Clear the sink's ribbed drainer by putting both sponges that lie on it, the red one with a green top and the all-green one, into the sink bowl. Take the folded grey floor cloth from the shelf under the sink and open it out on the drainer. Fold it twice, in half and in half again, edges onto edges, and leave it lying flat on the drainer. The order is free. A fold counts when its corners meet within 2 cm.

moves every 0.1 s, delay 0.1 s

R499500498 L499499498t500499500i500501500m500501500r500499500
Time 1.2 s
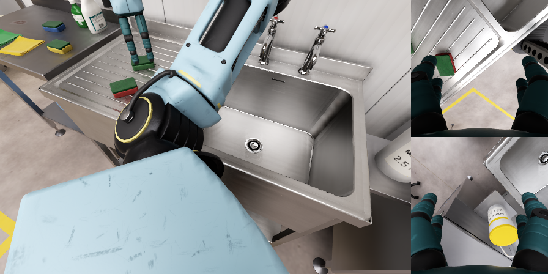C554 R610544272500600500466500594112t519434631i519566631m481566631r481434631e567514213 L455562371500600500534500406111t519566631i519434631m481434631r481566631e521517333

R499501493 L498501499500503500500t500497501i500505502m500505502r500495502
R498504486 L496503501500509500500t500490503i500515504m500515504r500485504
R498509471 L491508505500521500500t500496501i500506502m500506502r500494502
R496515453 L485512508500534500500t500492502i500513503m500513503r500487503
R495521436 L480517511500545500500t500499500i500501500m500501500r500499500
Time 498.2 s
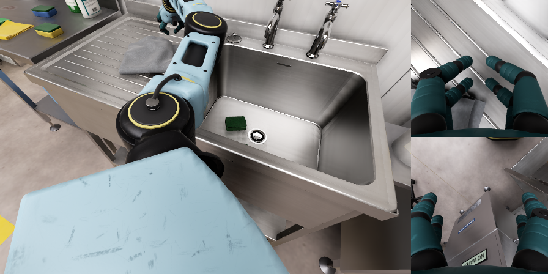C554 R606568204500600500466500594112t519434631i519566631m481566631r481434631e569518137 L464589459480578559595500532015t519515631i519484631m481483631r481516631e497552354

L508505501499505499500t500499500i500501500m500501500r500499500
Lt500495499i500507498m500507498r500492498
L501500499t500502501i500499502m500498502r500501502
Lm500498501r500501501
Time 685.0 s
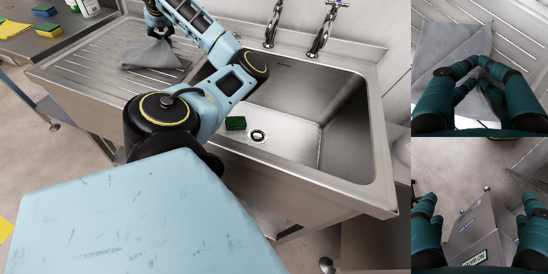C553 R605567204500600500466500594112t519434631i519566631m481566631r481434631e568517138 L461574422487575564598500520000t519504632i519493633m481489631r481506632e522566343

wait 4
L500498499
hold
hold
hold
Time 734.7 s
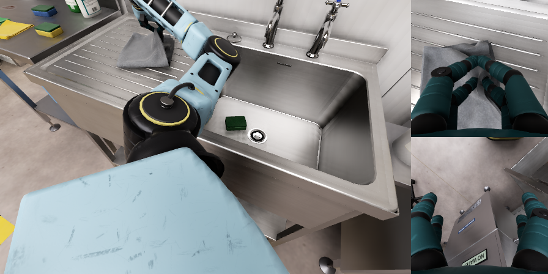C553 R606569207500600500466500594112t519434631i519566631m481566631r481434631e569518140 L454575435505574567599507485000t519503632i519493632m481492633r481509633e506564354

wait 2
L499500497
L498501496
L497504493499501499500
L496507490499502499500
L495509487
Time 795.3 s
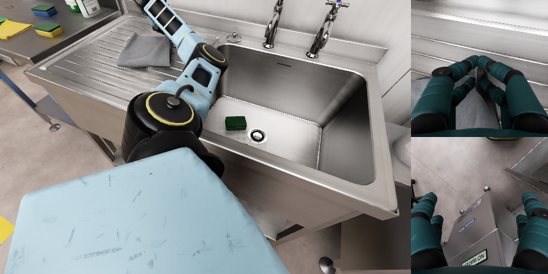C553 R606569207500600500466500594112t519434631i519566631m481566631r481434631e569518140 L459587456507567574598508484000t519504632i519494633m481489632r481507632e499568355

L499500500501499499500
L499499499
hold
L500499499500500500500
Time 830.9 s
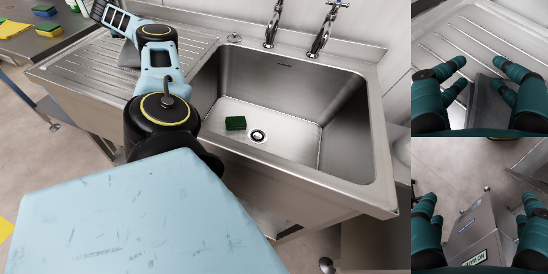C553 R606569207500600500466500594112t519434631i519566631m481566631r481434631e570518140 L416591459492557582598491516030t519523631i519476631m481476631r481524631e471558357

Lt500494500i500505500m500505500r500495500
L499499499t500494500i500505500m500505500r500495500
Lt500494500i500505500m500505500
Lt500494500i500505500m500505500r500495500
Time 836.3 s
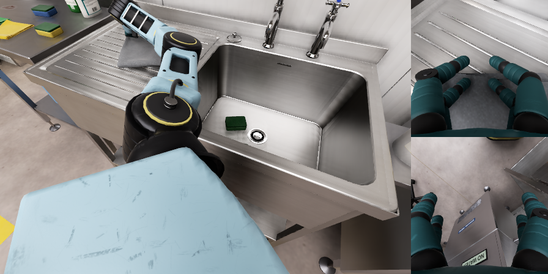C553 R606569207500600500466500594112t519434631i519566631m481566631r481434631e570518140 L429592460490561579599501512025t519521631i519479631m481479631r481521631e484563358

hold
hold
hold
L500500500500500499500
hold
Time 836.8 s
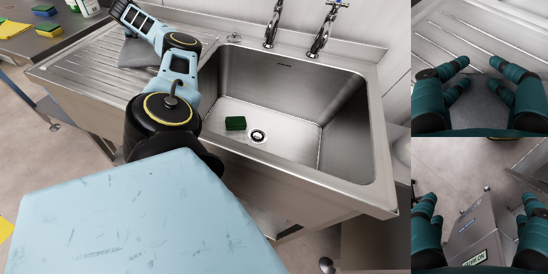C553 R606569207500600500466500594112t519434631i519566631m481566631r481434631e570518140 L429592459490561578599501512025t519521631i519479631m481479631r481521631e484563358

L499501500
L499500500
hold
hold
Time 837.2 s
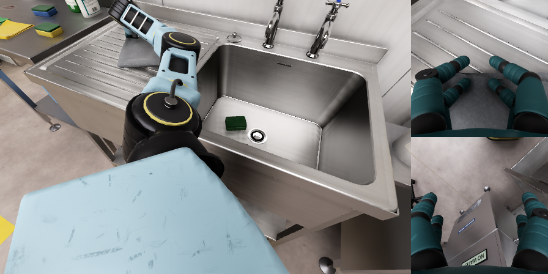C553 R606569207500600500466500594112t519434631i519566631m481566631r481434631e570518140 L429593460490561578599500512025t519521631i519479631m481479631r481521631e483563358

Lr500500501
hold
Lt500495500i500504500m500504500r500496500
Lr500495500
Lt500495500i500504500m500504500r500495500
Lt500495500i500504500m500504500r500495500
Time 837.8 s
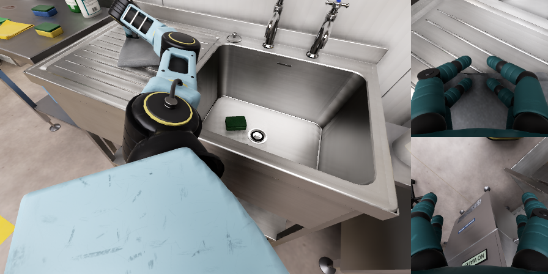C553 R606569207500600500466500594112t519434631i519566631m481566631r481434631e570518140 L429593460490561578599500512017t519516631i519482631m481482631r481518631e483563358

Lt500495500i500504500m500505500r500495500
Lt500495500i500504500r500494500
Lt500495500i500504500m500505500r500494500
Lt500495500i500504500m500505500r500494499
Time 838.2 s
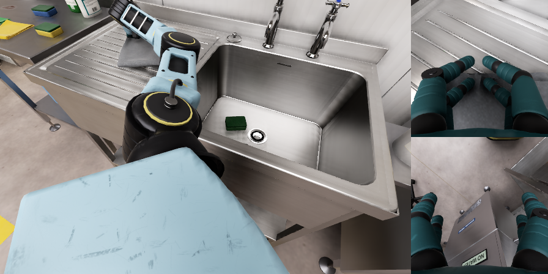C553 R606569207500600500466500594112t519434631i519566631m481566631r481434631e570518140 L429593460490561578599500512007t519510631i519487631m481486631r481513632e483563358

Lt500495500i500504500m500505500r500494499
Lt500495500i500504500m500505500r500494499
Lt500495500i500504500m500506500r500495500
L499498499499501500500t500495500i500504500m500506499r500495500
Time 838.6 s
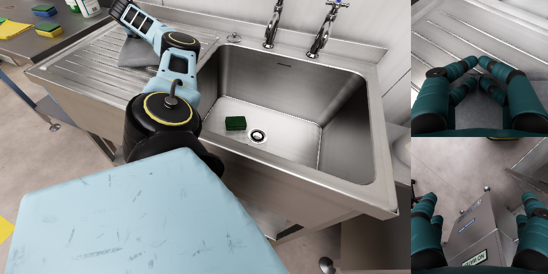C553 R606569207500600500466500594112t519434631i519566631m481566631r481434631e570518140 L429593460490561578599500512000t519504631i519490631m481489632r481509632e483563358

Li500505500m500507499r500494499
Li500506500m500508499r500492499
Li500507499m500504498r500497498
Li500509499r500497498
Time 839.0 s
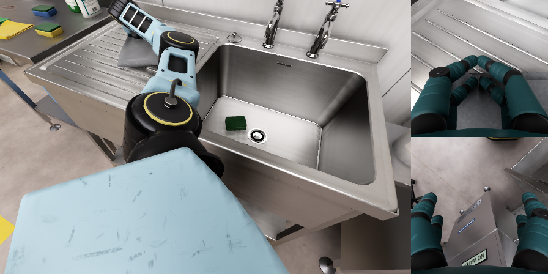C553 R606569207500600500466500594112t519434631i519566631m481566631r481434631e570518140 L429592460491562578599500511000t519504632i519491633m481490633r481509633e482562358

Lt500495498i500507497m500508497r500492497
Lt500491496i500512494m500515494r500486494
Lt500487493i500519489m500521490r500479490
Lt500484491i500523487m500525487r500475487
Lm500525487
L500498499
L500497498
L499495498501499500500
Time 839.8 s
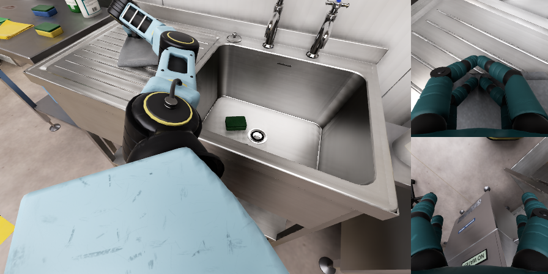C553 R606569207500600500466500594112t519434631i519566631m481566631r481434631e570518140 L429592460491562578599500511000t519502632i519492632m481491633r481507633e482562358

L499494498
L497494499
L495496499
L493497500
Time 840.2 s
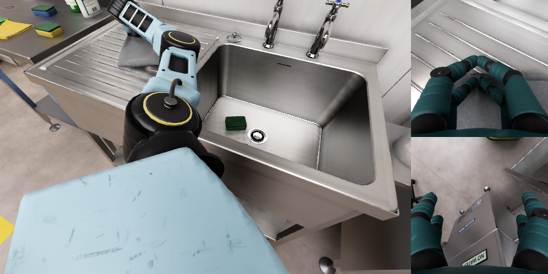C553 R606569207500600500466500594112t519434631i519566631m481566631r481434631e570518140 L428591460490562578599500512000t519502632i519492632m481491633r481507633e482562358

L493498500
L493498500
L494499499
L495499499
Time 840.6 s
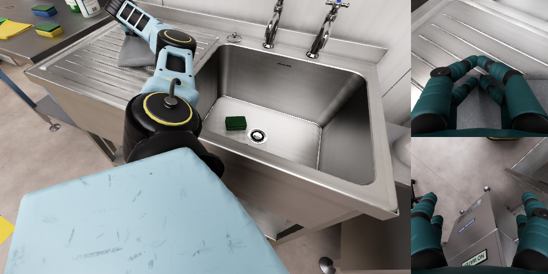C553 R606569207500600500466500594112t519434631i519566631m481566631r481434631e570518140 L427591460490562578599500512000t519502632i519492632m481491633r481507633e480561358

hold
hold
hold
hold
hold
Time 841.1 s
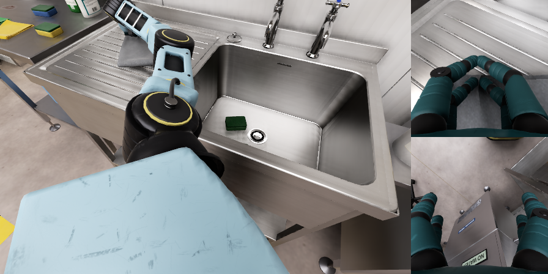C553 R606569207500600500466500594112t519434631i519566631m481566631r481434631e570518140 L426591460490562578599500512000t519502632i519492632m481491633r481507632e479561358

hold
L498500499
L497501499
L497501499
L497501500
hold
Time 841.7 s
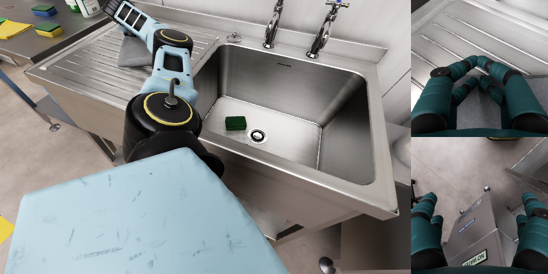C553 R606569207500600500466500594112t519434631i519566631m481566631r481434631e570518140 L425591460490561578599500512000t519502632i519492632m481491633r481507632e479561358

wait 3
Lt500486492i500522488m500524487r500477487
Lt500493495i500515492m500517491r500484491
Lt500504498i500502496m500504496r500497496
Lt500510499i500494498m500496498r500506498
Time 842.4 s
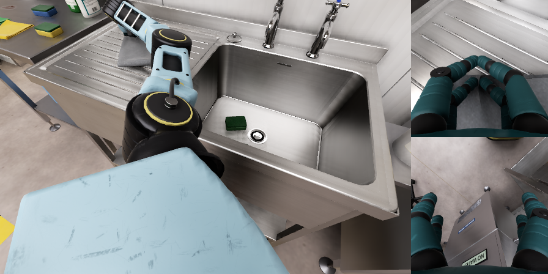C553 R606569207500600500466500594112t519434631i519566631m481566631r481434631e570518140 L425591461490562578599500512000t519505631i519493631m481490632r481508632e478561358

Lt500509500i500493500m500495499r500506499
Li500494501m500495500r500506500
Lm500497500r500503500
Lm500499500r500501500
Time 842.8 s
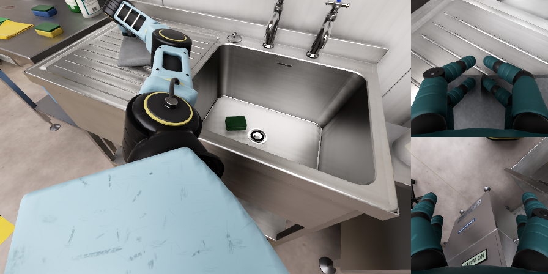C553 R606569207500600500466500594112t519434631i519566631m481566631r481434631e570518140 L425591460490561578599500512012t519514631i519486631m481485631r481514631e478561358

Lt500501500i500499500
L499499498
hold
L498498498
L497496498
L497495498
L497493498t500504500i500496500m500496500r500504500
L498491498500500499500
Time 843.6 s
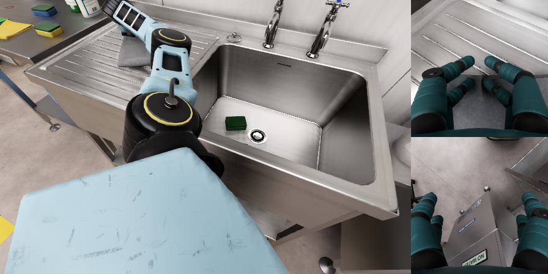C553 R606569207500600500466500594112t519434631i519566631m481566631r481434631e570518140 L424591460490562578599500512012t519514631i519486631m481485631r481514631e478561358

L498488499t500507500i500493500m500493500r500507500
L499487499t500506500i500494500m500494500r500506500
L499488499
L500490499
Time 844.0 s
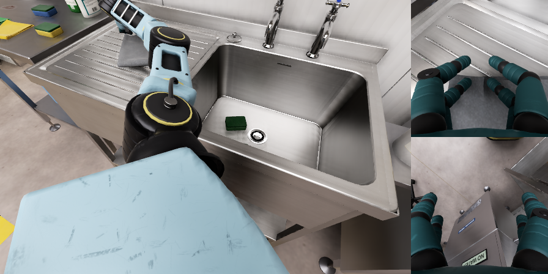C553 R606569207500600500466500594112t519434631i519566631m481566631r481434631e570518140 L424587460491562578599499512027t519522631i519479631m481479631r481521631e477559358

L500493499
Lr500501500
hold
hold
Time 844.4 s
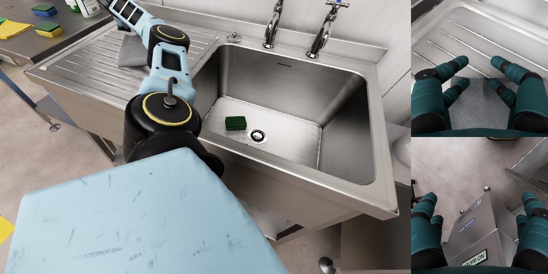C553 R606569207500600500466500594112t519434631i519566631m481566631r481434631e570518140 L424585460491562578599499512029t519523631i519477631m481477631r481523631e477559358

L496498498t500502500i500498500m500498500r500502500
L493497498501499499500t500506500i500494500m500494500r500506500
L486495497501499498500t500507500i500493500m500493500r500507500
L479493496501499496500r500505500
L474492495501499496500t500508500i500491500m500491500r500508500
